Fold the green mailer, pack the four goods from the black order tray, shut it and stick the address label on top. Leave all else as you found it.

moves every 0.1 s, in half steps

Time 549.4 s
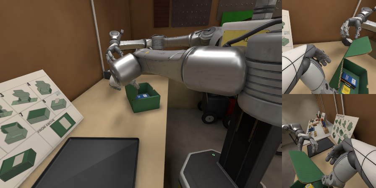C525 R466541455557566450433501426039t514523634i525578635m506577635r489579632e533523529 L483557400537565566588498452077t511497634i525404635m506403635r488402631e545512288

Rt501508499 L515498514t502487501
L515498516
L515496518t502486500
L511496517
L510498519
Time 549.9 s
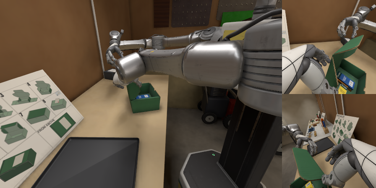C525 R467541455557566450433501426036t514525634i525578635m506577635r489579632e533523529 L486557404537565566588498452072t512492634i525403635m506403635r488402631e544510289

L508500518e491492512
Rt501506500 L509500514t501492500
L508498510
Lt500497500
Rt501503499 Lt500498500
Lt500500501
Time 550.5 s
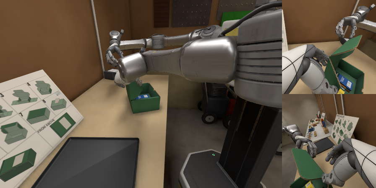C525 R467541454557565450433501426035t515526634i525578635m506577635r489579632e533522529 L487557406537565566588499452069t512488634i524403635m506403635r488402631e543508291

Rt500502499 Lt500501500
L503500505t500501500i501502500
Rt500501500 L504500511t500502500
Rt500501500 L502498517
Rt500501500 L502498519t500501500i500500501
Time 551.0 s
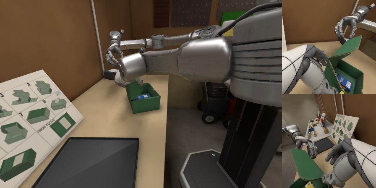C525 R467541454556565450433501426036t514525634i525578635m506577635r489579632e533523529 L487557408537565566588499452074t511494634i525404635m506403635r488402631e542507292

Rt500501500 L500498518
L500498518t500499500
Rt500500501 L500498518e487498522
L500498516t500496500i500499500m500501500r500503500
L499498514t500491500i500502500m500502500r500505500
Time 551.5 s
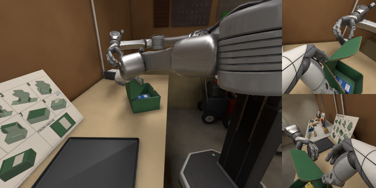C525 R467541454556565450433501426036t514525635i525578635m506577635r489579632e533523529 L486558413537565566588498452077t511497634i525403636m506403635r488402631e539506296

Rt500500499 L499498512t500491500
Rt500500499 L500500508t500492500i500503500m500502500r500503500
Rt500500499 L501498506t500493500i500503500m500503500r500503500
Lt500493500i500503500r500503500
Lt500495500m500502500r500503500
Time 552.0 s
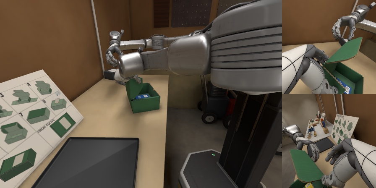C525 R467541454556565450433501426039t514523634i525578635m506577635r489579632e533523529 L485557416537565566588499452068t512491634i525406636m506407635r489409631e538506298

L504498501t499496500m500502500r500503500
Lt499498500
Lt499499500i500501500
Rt500503500 Lt499499500
R504498501t500499500i500504500m500504500r500504500 L505498497t499499500i501500500m500499500
R506498508t499495500i500507500m500508500r500507500 L505498495t499499500
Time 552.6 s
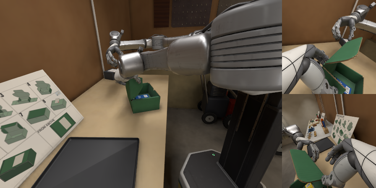C525 R467541454556565450433501426040t514523634i525579635m506578635r489580632e533523530 L485557416537565566588499452068t512492634i524406636m506409635r489412631e538506298

R505500513t499491500i500508500m500508500r500508500 L506500493t499499500
R505504515t499494500 L506500493
R504510517 L505498495
R504518519 L503498495t500503500i500498500m500495500r500491500
R502520519 Lt499504500
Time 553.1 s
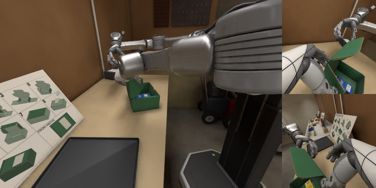C525 R467544459556565450432501426055t513515634i525586635m506586635r489587632e535524531 L486557414537565566588499452070t512492634i525406636m506407635r489410631e539506297

R502520519 L505500497t499504500
R505522515
R506524510 L504498499
R506524508
R509526506
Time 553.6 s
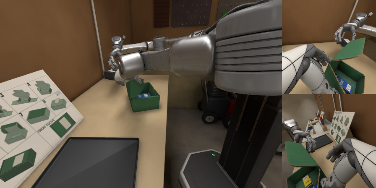C525 R467550463556565449432501426055t513515634i525586635m506586635r489587632e537527532 L486558414537565566588499452076t511496634i525404636m506404635r488403631e539507297

R509524504
R510520500
R511516498 Lt500499499
R509508496
R510504492
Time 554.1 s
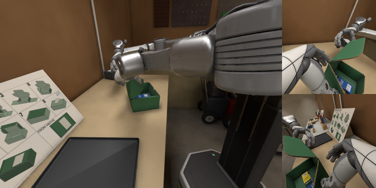C525 R469556464556565450433501426055t513515634i525586635m506586635r489587632e538529534 L486558414537565566588499452076t511496633i525404636m506404635r488403631e539507297

R512500490 Lt500498500
R513498489
R515496487 L504498501
R516496485 L503496503t500498501
R514496485
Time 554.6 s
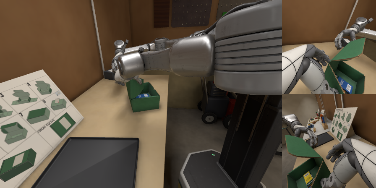C525 R472557462556566450433501426055t513515634i525586635m506586635r489587632e540529535 L486558414537565566588499452075t511496633i525404636m506404635r488403631e539507297

R512498482 L503498503
R512498482 L502498502
R512498484 L502498502
R512498484
R509498486 L504498501t500497500
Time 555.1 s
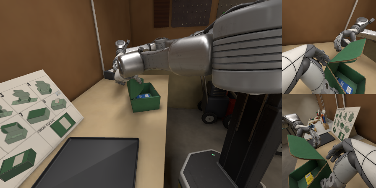C525 R474557458556566450433501426057t513514634i525586635m506586635r489587632e541529536 L486557415537565566588499452076t511496634i525404636m506404635r488403631e539507298

R507498487t500502500 L503498503
R505498489
R505498489t501503500
L504498501t501497500
Rt501504500
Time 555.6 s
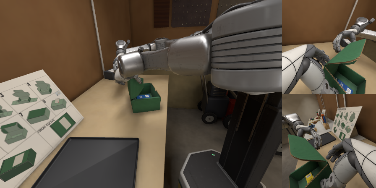C525 R475557456557565450433501426057t512513634i525586635m506586635r489587632e540529536 L486557416537565566588499452075t511495634i525404636m506404635r488403631e538506298

hold
Rt501504500
Rt501504500
R505498497500500502500t501505500 L504500499500500502500
R511500496499500506500 L508500500499500506500
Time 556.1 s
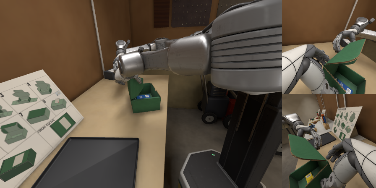C525 R475557455556566450433501426056t513514634i525586635m506586635r489587632e541529536 L486557416537565566588499452074t511494634i525404636m506404635r488403631e538506298

R517500498497500512500 L512500501497500512500
R522500501499502514500 L518500502498498516500e503492497
R524500501498502518500 L526502504498500516500
R527500500496500520500 L530506505498502518500
R529502500496500520500t500501500 L528506504498500520500
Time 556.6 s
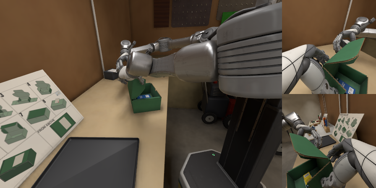C525 R480557456546572448433489426053t513517634i525586635m506586635r489587632e548529541 L490558416527572564587510452074t511494634i525404636m506404635r489403631e540510295

R529504500496500520500 L525506506498500520500
R530504503496500520500 L523506505500500520500t500499501
R530506503496500520500t500500499 L523508505500500520500
R528506502498500520500 L524510503498500520500t500499500
R524508503498500520500t500499500 L522508503498500520500t500499500
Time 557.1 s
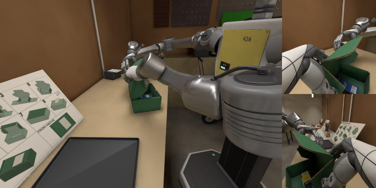C525 R486559457532578446437475427054t513516633i525587635m506586635r489587632e558530547 L495561418513578562584525451075t511494634i525404636m506404635r489403631e543527292

R520510502496500520500i499499500 L520510502498500520500e510544500
R520510500496500520500e529524509 L518510502498500520500
R522510501496500520500 L520512502498500520500t500499500i499500500
R522512501496500520500 L522514503498500520500
R521512499498500520500i500498500 L520514502498500520500
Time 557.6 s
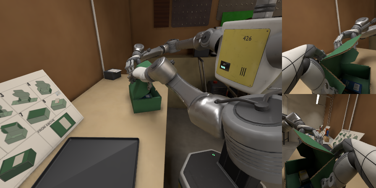C525 R491562458516580442443460428056t513515634i524588635m506586635r489587632e567534551 L499564418497581559578539451075t511495634i525403636m506404635r489403631e546539292

R519514498498500520500 L518514502498500520500
R518514500496500520500i500497500 L518514502498500520500
R518514502496498520500 L516514502498500520500i501500500
R516514502498498518500 L516514502498500520500
R515514499498500516500i501497500 L514512501498500518500
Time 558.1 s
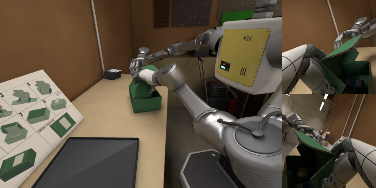C525 R494566459501580440452448430056t513514634i524588635m506586635r489587632e576541552 L502568419482580557569551449075t511495634i525403636m506404635r489403631e551551293

R513512499497500514500 L512510501497500514500t500499499
R511508498497500512500t500502501 L510508502498500510500
R506506499i500497500 L506506501500500508500
R502504498500500502500
R503502497 L502498498
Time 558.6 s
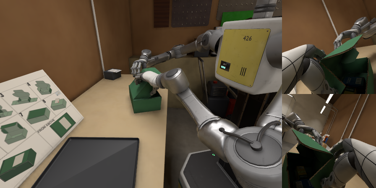C525 R495568459494579439456443431056t513515635i525587635m506586635r489587632e580546552 L503570419474579555564557449075t511495633i525403636m506404635r489403631e553557294

Ri499497500 Lt500499501i499501500
Rt500502499
Ri499496500
R504502499499498504500 L504502501499500504500
R506504499498500508500 L506504501499500506500t500498500
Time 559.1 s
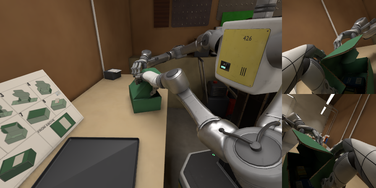C525 R496568459493578438457442431056t513514634i524587636m506586635r489587632e580547552 L503570419473579555563557448075t511495634i524404636m506404635r489403631e553557294

R506506499500500508500 L508506502498500508500
R507504497500500508500t500503500 L509504498498500508500
R507504497499500506500 L505502489i501500500e506502491
R507504497499500504500 L504500480
Ri501497499 L506498475
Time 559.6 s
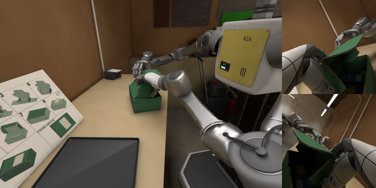C525 R497569459489577437460439432055t513515634i524587636m506586635r489587632e583550551 L504571417470579554561559448075t511494634i525403636m506404635r489403631e555559292

L508498473
L508500475t500501500
Ri500496500 L509502477
L510504484
L508502490
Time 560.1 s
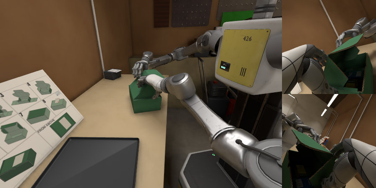C525 R497569459489577438460439431055t513515634i525587635m506586635r489587632e583550551 L506572411470579554561559448076t511495634i525402635m506404635r489403631e560558287

hold
L502500498i499502500
Li499503500
hold
Li500503500
R502500498 Li500504500
Ri499496501e499506494 L502500498e502496500
Re499502494 Le506494501
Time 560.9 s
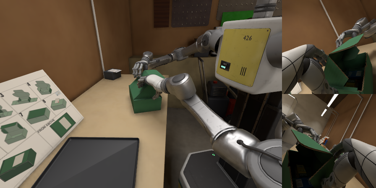C525 R497569459489577437461439431055t513515634i525586636m506586635r489587632e583551551 L506572411470579554561559448075t511495634i525403635m506404635r489403631e560558287

Ri499497500e499498494 Le508496502
Re499496494 Le510496502
Re499494494 L503500497e510494502
Ri500498500e500492492 Le512494503
Re500490492 Li500503501e513494505
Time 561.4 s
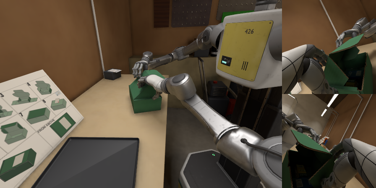C525 R497570459489577437461439431055t513515634i524586636m506586635r489587632e584549550 L506572411470579554561559448075t511495634i525403635m506404635r489403631e563557288

Re500488490 L502500498e515492505
R502500498e501488488 Le517490506
Ri501498499e501486488 Le519488508
Ri501499499e501484486 Le519488508
Re501486486 Le521488509
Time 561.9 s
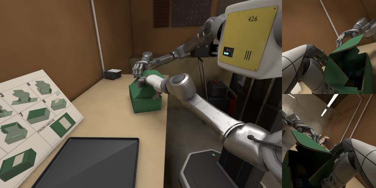C525 R497570459489577437461439431055t513515634i525586635m506586635r489587632e586545547 L506572411470578554561559448075t511495634i525403636m506404635r489403631e568554289

Ri500499500e501484486 Le521488509
Re501484486 Le520486511
Re501484486 Li501503500e520486511
Re501484486 Le520486511
Re499482485 Li500503499e520486511
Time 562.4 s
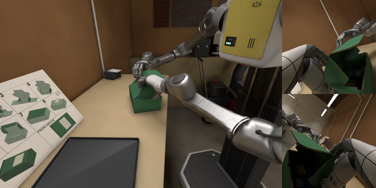C525 R497570459489577437461439431055t513515634i525586635m506586635r489587632e587540543 L506572411470579554561559448075t511495634i525404636m506404635r489403631e574551292

Re499482485 Le520484513
Re500482484 Le520484513
Re500482484 Le522484513
Ri499499500e500482484 Le521484515
Re498480483 Li500502501e521484515
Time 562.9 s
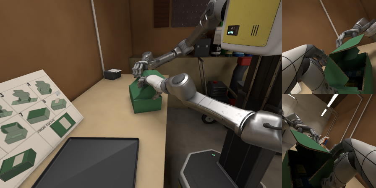C525 R497570459489577437461439432055t513515634i525586635m506586635r489587632e588535539 L506572411470579554561559448075t511495634i525404635m506404635r489403631e580547296

Re498480483 Le521482517
Ri500500501e498480481 Li500501501e521482517
Re498482483 L502498498e519484517
R503496497e497484487 Le513488513
Re496488491 Le510490510
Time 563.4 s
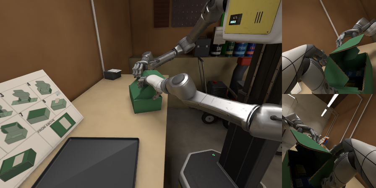C525 R497570459489577437461439431055t513515634i524587636m506586635r489587632e588530535 L506572411470579554561559448075t511495634i525404636m506404635r489403631e586543300

Re495490493 Le506492510
Li501501500
Ri501499499e497496493 Le501494504
hold
hold
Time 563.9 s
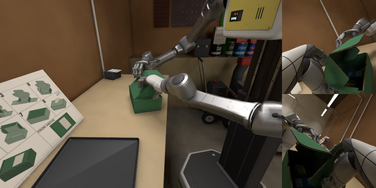C525 R497570459489577438461439431055t513515634i525586635m506586635r489587632e588528534 L506572411470579554561559448075t511495634i525404636m506404635r489403631e588541301

Rt500502500
Li500501500
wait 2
R501488506502502500500t500499500i500502500m500503500r500502500
R499478514502506498500t499495500i499507500m500506500r500506500
R500470520505508497500t499491499i499510500m500509500r500509500
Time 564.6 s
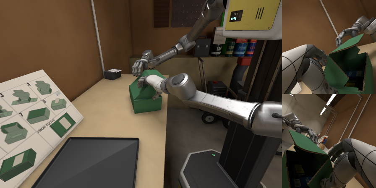C525 R496567461488578439458440432063t512512634i525591635m506591635r489592632e589527535 L506572411470579554561559448075t511495634i525403635m506404635r489403631e588541301

R501464523507510495500t498489499i500510500m500510500r500510500 L504500501
R503460515510514492500t498489500i500510500m500510500r500510500
R507458506513520489500t498489500i500510500m500511500r500510500 Li500502500
R509456496515522489500t498490500i500510500m500511500r500511500 L502500498
R512454492515522489500t499491499i500508500m500510500r500509500 L500500498
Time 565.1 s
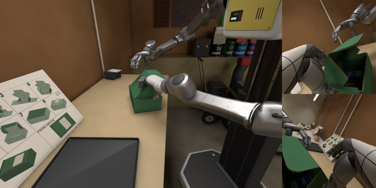C525 R497557464486586451442453434099t509494633i525609635m506609635r489609632e590512546 L506572411470578554561559448075t511495634i525403635m506404635r489403631e588541301

R510456490515522489500i500505499r500506500
R508460490515522489500
R507470485512518490500t500499500i500501500 Li500503500
R509482479508514492500 L500502498
R508490475508512494500
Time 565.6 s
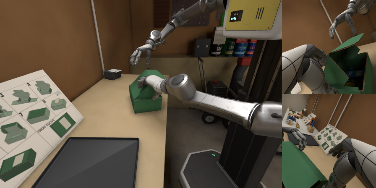C525 R499550461487592464427467441104t509490633i525613635m506613635r489613632e577482554 L506572411470578554561559448075t511495634i525403635m506404635r489403631e588542302

R507490477507510495500
R507492479505510495500
R509494486508510494500
R508496490508510494500 L504500499
R507498487508510494500
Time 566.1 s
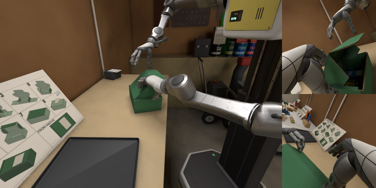C525 R500549457488595470419473447104t509490633i525612635m506613635r489613632e560460549 L506573411470578554561559448076t511495634i525402635m506404635r489403631e588542302

R510500476510514492500
R510498463514520491500 L502500498i501504501
R512500457517522489500
R514500454519524488500 Li501505501
R514502454519524488500
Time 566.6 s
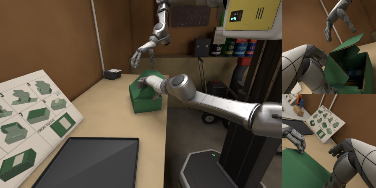C525 R502549448494599485408488462104t509490633i525612635m506613635r489613632e545456540 L506573411470578554561559448075t511495634i525403636m506404635r489403631e588542302

R514504454517522487500 L502500500
R513510452515518489500
R514518448512516492500
R513520450510514494500 Li499504500
R512518454510512494500
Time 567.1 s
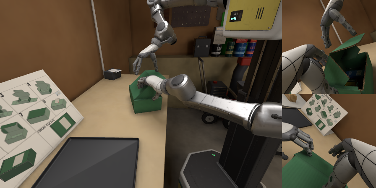C525 R505554437501600497403501477104t509490633i525612635m506613635r489613632e528461524 L506573411470578554561560448075t511495634i525403636m506404635r489403631e588542302

R508514463507508495500
R506512473505506497500e468512458
R505506485 Le496496501
R504500493 Li500504500
hold
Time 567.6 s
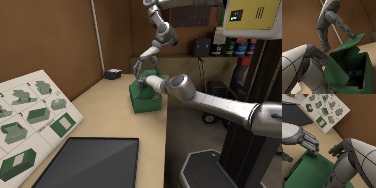C525 R506556432503600500402503481104t509490633i525612635m506613635r489613632e521463515 L506573411470578554561559448075t511495634i525404635m506404635r489403631e588541302

hold
R502504500
R502508502 L502500498
R502510502
R504512501
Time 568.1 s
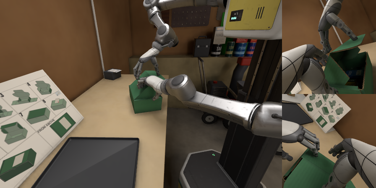C525 R506558432503600500402503481104t509490633i525612635m506613635r489613632e521464515 L506573411470579554561559448075t511495634i525404635m506404635r489403631e588542302

R504512499
R504512499500500502500
R502514498
R502514498500500502500 L502500498i500502500
R500512498 L504500499
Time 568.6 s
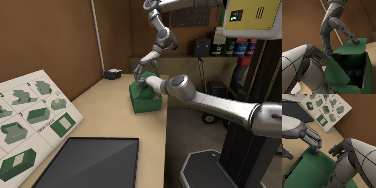C525 R507562432503600500402502481104t509489633i525612635m506613635r489613632e521468515 L506573411470579554561559448074t511495634i525406635m506404635r489403631e588541302

R500510500499500504500 Li500501500
R500510500 L504500501i500500501
R500510500501500504500
R498510498501500504500t500502500 Li500499500
R498512498499500504500
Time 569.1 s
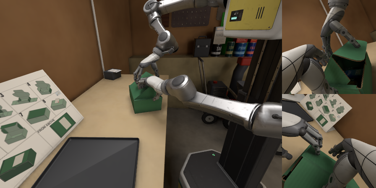C525 R506565432500600500402500481104t509488632i525612635m506613635r489613632e521471514 L507573411470579554561559448074t511495634i525405636m506404635r489403631e589542302

R496512499499500506500t501503501 L500500500
R496510499499500506500t501504501 Li500499500
R496510499499500506500t501506501e498508498 L502500498
R496510499499498506500 L502500498
R494508499499500506500
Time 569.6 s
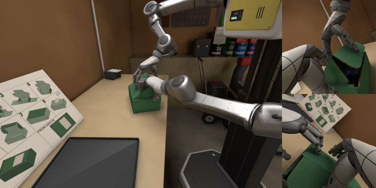C525 R504568432496600499402496480104t509492633i525612635m506613635r489613632e521474514 L506574411470579554561559448075t511495634i525403636m506404635r489403631e589542302

R495508497498500508500 L502500500
R495508497498500508500
R493506496498500508500 L502500498
R493504496499500506500 L502500498
R495504497499500506500t500502501 L502502498
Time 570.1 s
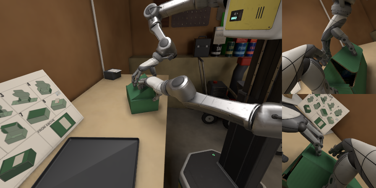C525 R502570432490600498402490480104t509492632i525612635m506613635r489613632e521477514 L506574411470579554561559448075t511495634i525403636m506404635r489403631e589542303

R497502497499500506500
R499502496 Li500501499
R498502498
R500500498500500502500
hold
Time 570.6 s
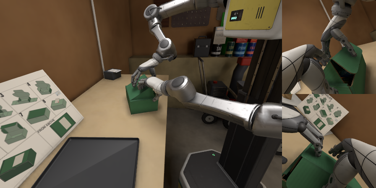C525 R501570431488599497403488480104t509490633i525612635m506613635r489613632e522479513 L506574411470579554561559448075t511495634i525403635m506404635r489403631e589542303

R502500498
L500500500i500501501
L492500498
L485500495
L479502493
L473506492i500499500
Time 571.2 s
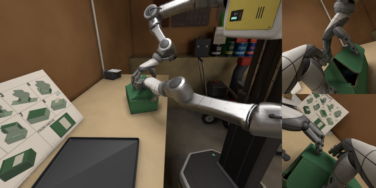C525 R501570431488599497403488480104t509490633i525612635m506613635r489613632e522479513 L503575411470579554561559448075t511495634i525404636m506404635r489403631e587542303

L471510491
L471514491
L471516493
L469516493500500502500
L469516491
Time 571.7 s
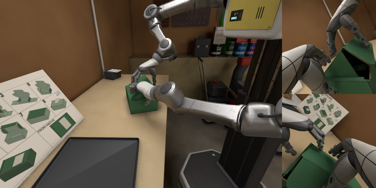C525 R501570431488599497403488480104t509490633i525612635m506613635r489613632e522479513 L495579409470579554561559447075t511495634i525403636m506404635r489403631e584542307

L469514491
L475516492
L481516494
L487514495
L492510498
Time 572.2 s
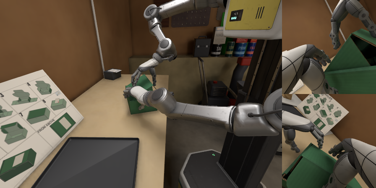C525 R501570431488599497403488480104t509490633i525612635m506613635r489613632e522479513 L488584407470578554561560447075t511495634i525403636m506404635r489403631e581542311

L498508500
L502506498
L504506499
L504506499
Li500502500
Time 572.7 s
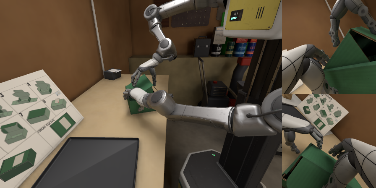C525 R501570431488599497403488481104t509490633i525612635m506613635r489613632e522479513 L487586407470578554561560448076t511495634i525401635m506404635r489403631e582543312

hold
Li500504500
hold
Li500504500
R498498498500500502500 L504502501i500505501
R498498498499500504500
R497498497499500506500 L504504501i500506501
R496498499499500506500
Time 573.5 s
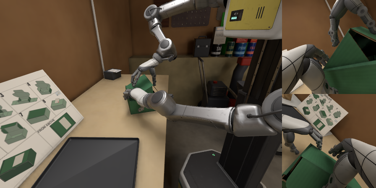C525 R501570431487599497403486481104t509489632i525612635m506613635r489613632e522479513 L487586407469578554561560448076t511495634i525401635m506404635r489403631e582544313

R494498499499500506500 L504504501i501507500
R494496499499500506500e497500495
R494496499498500508500t501506501 Li501508501
R493496496500500508500 L506504501
R493498496500500508500 Li500509501
